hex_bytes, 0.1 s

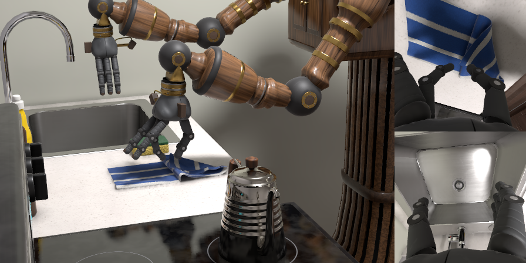R -287 439 1947, 0 100 0, 26 0 -96, 126, tips 0 -75 145, 23 74 147, 0 74 147, -23 74 147. L -79 512 1498, -9 100 -3, 86 9 50, 24, tips 0 22 145, 23 -103 129, 0 -20 147, -23 -102 129. Camera 570, -1 29 96, 100 3 0

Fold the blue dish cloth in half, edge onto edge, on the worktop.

800800800800800800000800800800800800800800800800800800800800800800800800800CE7800800800800800800800800800800800800
